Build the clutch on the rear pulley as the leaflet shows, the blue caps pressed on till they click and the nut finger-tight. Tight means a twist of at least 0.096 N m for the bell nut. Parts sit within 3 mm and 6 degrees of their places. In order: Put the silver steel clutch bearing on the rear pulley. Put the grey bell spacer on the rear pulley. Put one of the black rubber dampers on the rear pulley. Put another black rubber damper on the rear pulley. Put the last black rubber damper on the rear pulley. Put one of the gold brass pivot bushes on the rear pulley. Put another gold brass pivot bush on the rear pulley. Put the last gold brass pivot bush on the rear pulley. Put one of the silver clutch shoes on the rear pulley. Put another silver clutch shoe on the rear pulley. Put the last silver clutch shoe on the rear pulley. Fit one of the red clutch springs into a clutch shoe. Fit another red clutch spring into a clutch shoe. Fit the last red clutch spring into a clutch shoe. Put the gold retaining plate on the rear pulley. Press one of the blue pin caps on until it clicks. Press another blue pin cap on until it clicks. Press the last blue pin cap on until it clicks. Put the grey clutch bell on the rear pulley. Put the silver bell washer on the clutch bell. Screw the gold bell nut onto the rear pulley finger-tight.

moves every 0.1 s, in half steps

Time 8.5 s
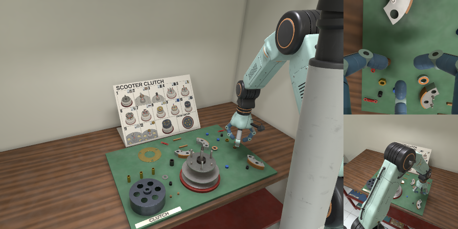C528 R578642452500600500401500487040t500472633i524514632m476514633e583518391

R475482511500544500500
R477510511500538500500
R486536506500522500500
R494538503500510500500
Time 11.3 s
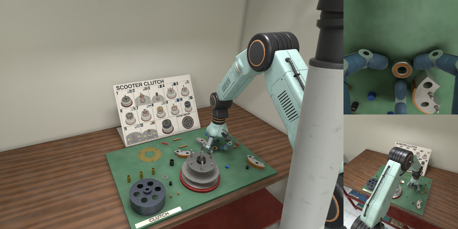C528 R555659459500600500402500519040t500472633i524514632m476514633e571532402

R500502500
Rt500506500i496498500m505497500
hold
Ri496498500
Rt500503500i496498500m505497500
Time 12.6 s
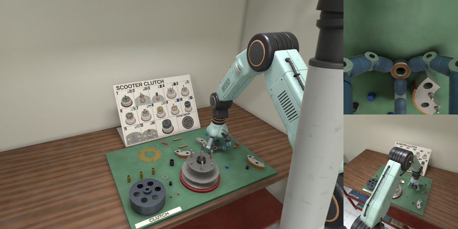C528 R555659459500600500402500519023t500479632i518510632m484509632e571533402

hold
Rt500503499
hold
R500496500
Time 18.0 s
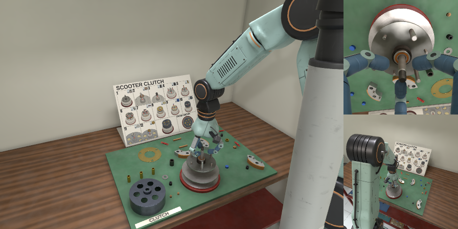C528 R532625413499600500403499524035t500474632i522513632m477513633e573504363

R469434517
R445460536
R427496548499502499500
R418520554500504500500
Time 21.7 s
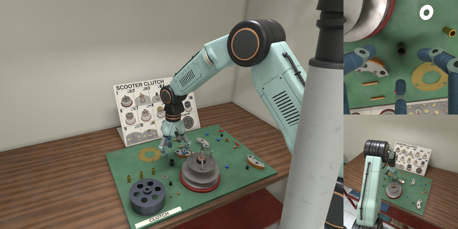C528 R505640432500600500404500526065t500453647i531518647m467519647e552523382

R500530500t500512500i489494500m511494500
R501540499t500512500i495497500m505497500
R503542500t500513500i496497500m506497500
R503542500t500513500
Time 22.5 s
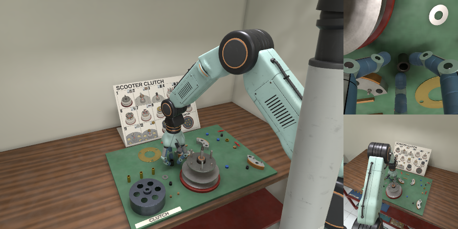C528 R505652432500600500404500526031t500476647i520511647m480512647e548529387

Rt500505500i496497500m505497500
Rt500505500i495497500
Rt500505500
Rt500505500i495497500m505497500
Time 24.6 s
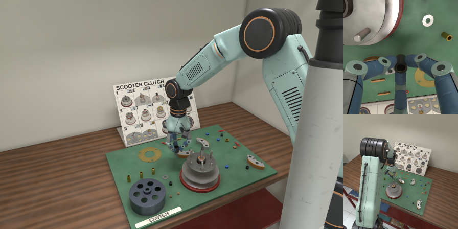C528 R510630427499600500404499526014t500485646i513508647m487507647e557517377

R556420460499498499500
R568430457
R569436456
R563444456
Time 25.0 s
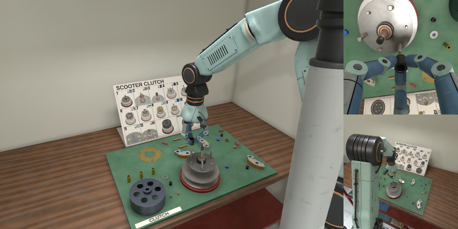C528 R524615418499600500403499525014t500485646i513508647m487507647e570505364

R552460464499498499500
R539480474
R524500487
R510514499
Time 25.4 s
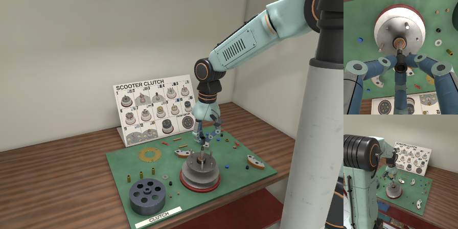C528 R532612413499600500403499525014t500485646i513508647m487507647e578501356

R501512501
R500504500i488492493m512495494
hold
hold
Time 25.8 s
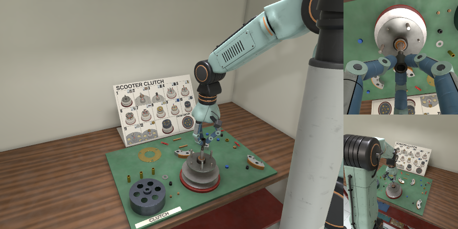C528 R532613413500600500403500525014t500485646i514507647m488507647e577501357

R499506501
R500512503
R500514503
R500514500
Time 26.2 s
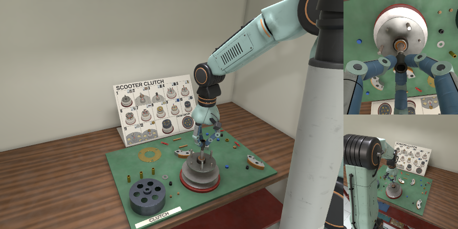C528 R532615413500600500403500525014t500485646i514507647m488508647e576502358

R501520499
R501524499
R500528500
R500532500i487493493m511493494
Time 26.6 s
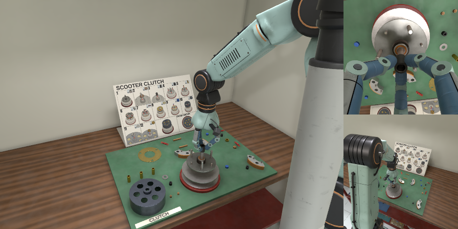C528 R532621413500600500403500525014t500485646i514507647m488508647e574503360

R501536501
R500536503
R500526500
R500514500t500506498i490495495m508496496
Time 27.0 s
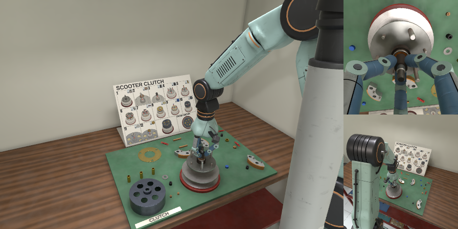C528 R532628413500600500403500525014t500485646i513507647m488507647e572505364

R500506500t500502499i497498498m503499498
Rt500499500i501501500m499501500
Rt500497500i503502500m497502500
Rt500495500i504502500m496502500
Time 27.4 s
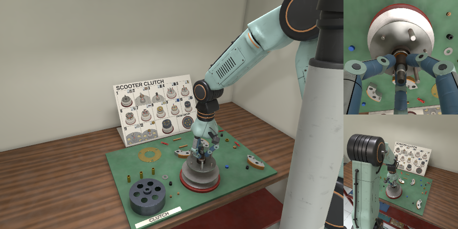C528 R532628413500600500403500525019t500482647i516509647m486508647e571505365

Rt500493500i506504500m494504500
Rt500496500i504503500m495503500
Ri502501500m497502500
hold
hold
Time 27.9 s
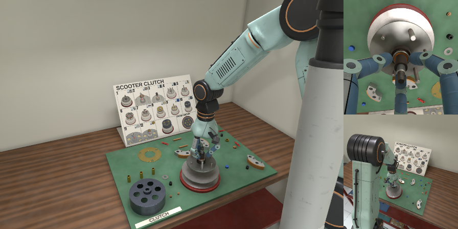C528 R532628413500600500403500525029t500477647i520511647m481511647e571505365

R501476501
R501450501
R501432504
R504430513t500501500i498499499m501499500
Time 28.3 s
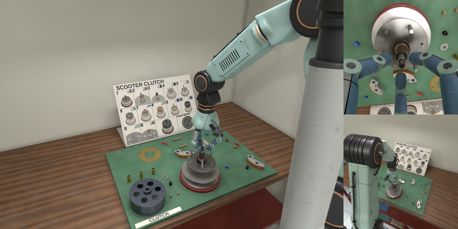C528 R532618414500600500403500525029t500477647i520511647m480511647e575503360

R519456541t500504499i494497498m505497498
R533488569t500501500i499500500m501500500
R541518586500498500500t500503499i495498498m504498498
R544532592t500499501i501501501m499501501
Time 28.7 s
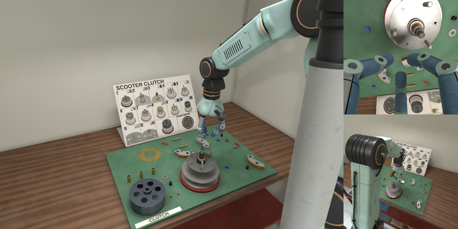C528 R538614427499600499403500524023t500480646i517510646m483510646e575504365

R547536592501498499500t500503499i496498499m503498499
R549536593501498499500t500506498i493496497m507496497
R549536590501498499500t500500501i501501500m499500500
R546538587501498499500t500498501
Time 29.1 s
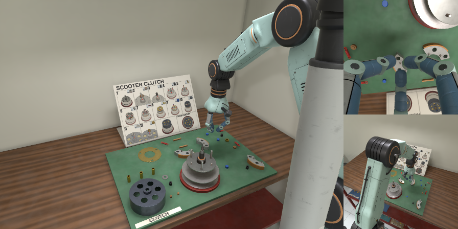C528 R548621445500600499403500523014t500484645i512507644m487508644e574512380

R540538587503498500500m495502502
R539540589503498500500
R541538592
R544536592501496499500
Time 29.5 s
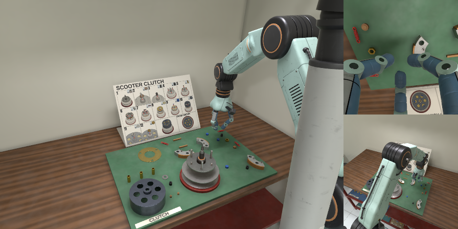C528 R558630467500600499402500521023t500481646i517510646m483509646e576523395

R544538586
R540542576503498500500
R531548559
R520550542
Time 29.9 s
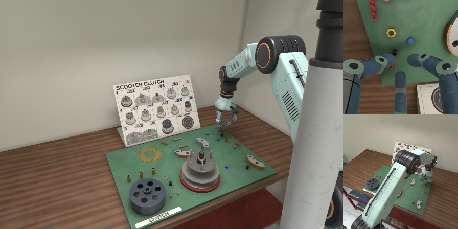C528 R567639483500600499402500519023t500481646i517510646m483509646e578537407

R509542525
R501532510
hold
R500506500
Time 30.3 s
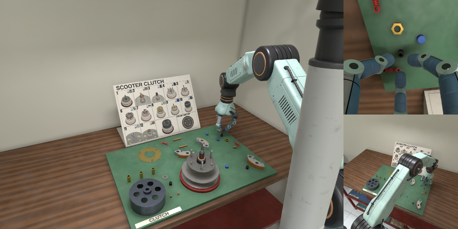C528 R568646487500600500402500519023t500481646i517510646m483509646e579542411

hold
hold
R500516497
R501532496
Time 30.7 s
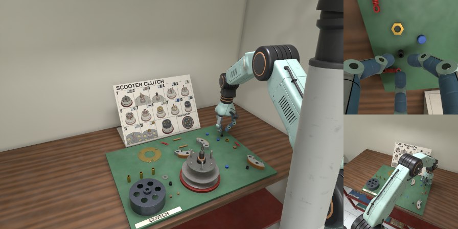C528 R568648486500600500402500519023t500481646i517510646m483509646e579543411

R501534499
R500528500
R500520500
R500512500
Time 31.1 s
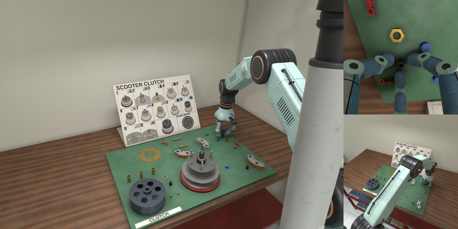C528 R568654486500600500402500519023t500481646i517510646m483509646e578546413

hold
hold
Rt500505500i497498500m503499500
hold
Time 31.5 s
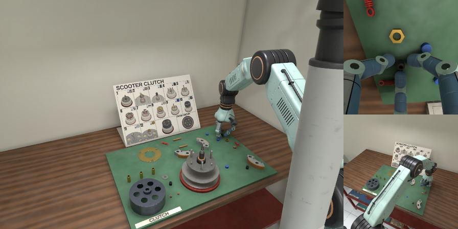C528 R568655486500600500402500519020t500483647i516510646m484509646e578546413

Rt500505500m503498500
Rt500505500i497498500m503498500
Rt500505500i497498500m503498500
Rt500505500m504498500
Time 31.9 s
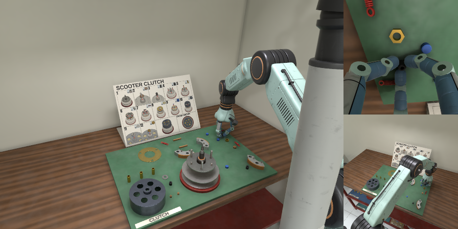C528 R568655486500600500402500519011t500489647i512507646m487507646e578546413

Rt500505500i497498500
Rt500501500i501500500m500501500
Rt500503498i496497498m504498498
Rt500505497i493496496m507496496
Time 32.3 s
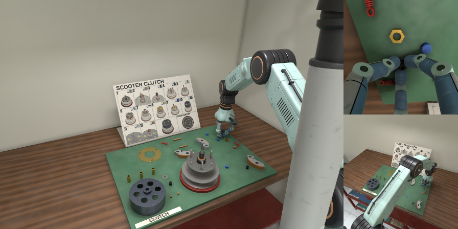C528 R568655486500600500402500519009t500491647i512507646m488507646e578546413

hold
hold
R500478497
R496452490
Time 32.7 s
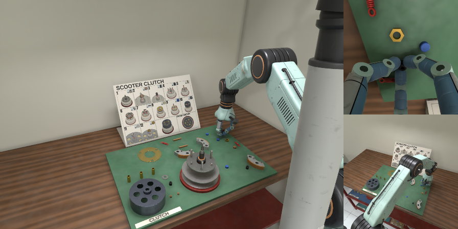C528 R568651486500600500402500519007t500491646i511507646m489507646e579545413

R484430470
R473422451
R464430434
R459442422
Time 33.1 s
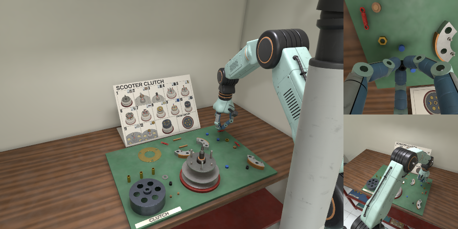C528 R562636474500600501402500519007t500491646i511507646m489507646e577531402

R454452418499498499500
R449456415
R449458413499498501500
R449460413499498501500
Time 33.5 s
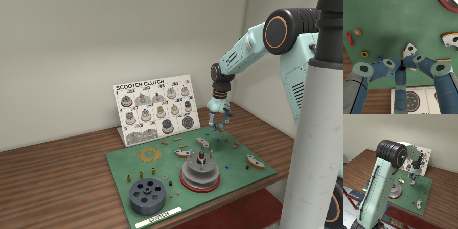C528 R551626455500600501402500518007t500491646i511507646m488507646e574517387

R447462411497498500500
R444464414497498500500
R446462415497498500500
R450458414497498500500
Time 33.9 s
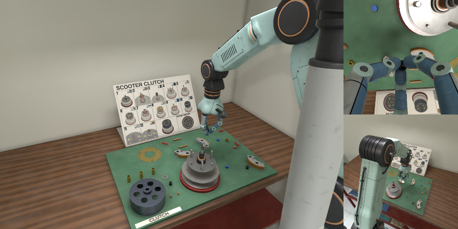C528 R539618436501600501401500516007t500491646i511507646m488506646e573508373

R450464411499496501500
R447472411
R453484422
R463496441
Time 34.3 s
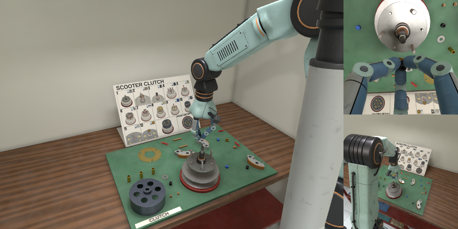C528 R529613418500600501401500515007t500491646i511507646m488506646e574503361

R470508453i493498497
R476522459
R479534468
R481542476
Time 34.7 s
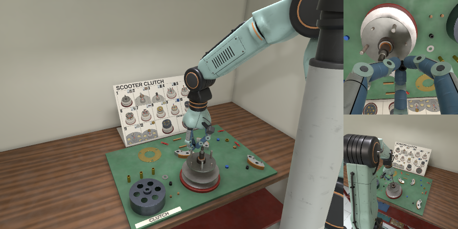C528 R524618410500600501401500515007t500491646i511507646m488506646e573503359

R489548486
R497550494
R500542500
R500528500
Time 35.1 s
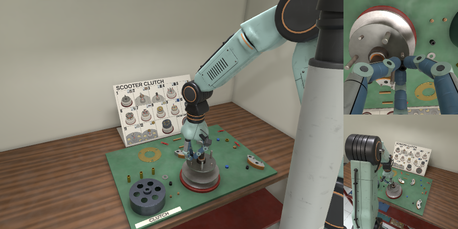C528 R523628409500600500401500515007t500491646i511507646m488506646e568506364

R501514499
hold
hold
hold
R500506500501500501500
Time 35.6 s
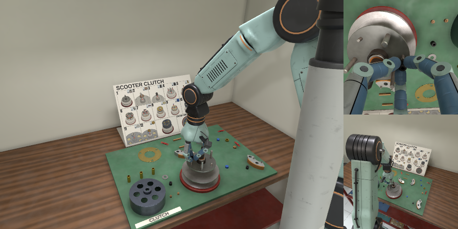C528 R523629409500600500401500515007t500491646i511507646m488506646e568506364

R500510500503500503500
R500510500
R501512499
R501514499
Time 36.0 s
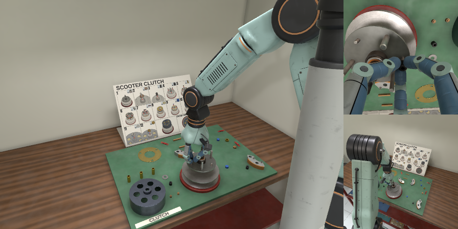C528 R523631409499600501401498515007t500491646i511507646m488506646e567506365

R501514501
R499514501
R499512501t500503498i495498498m505498498
Rt500501499i498499499m502499499
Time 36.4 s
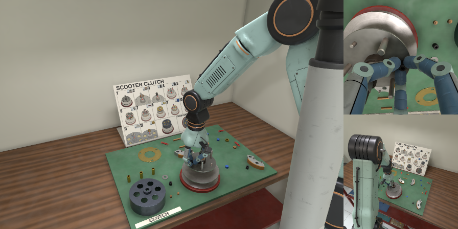C528 R523634408499600501401498515007t500491646i511507646m489506646e566507366

Rt500499500i501500500m499500500
Rt500497500i502501499m497501500
Rt500495500i503502499m495502500
R500502500m496502500
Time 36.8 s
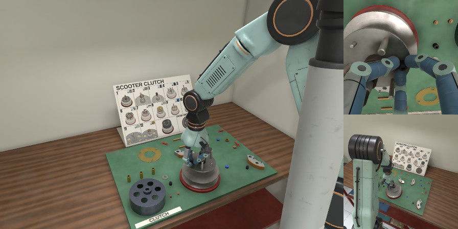C528 R523634409499600501401498515013t500488646i514508645m486507646e566507366

Ri502502500m499500500
R500500500t500496500i500500501m501500500
Rm501500500
Ri500499501m500501501
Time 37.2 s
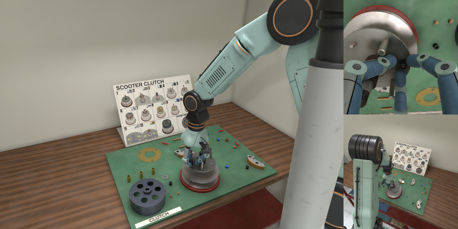C528 R523634409499600501401498515018t500484646i515509646m485508646e566507366

hold
hold
R500478500
R501452499
R506428497
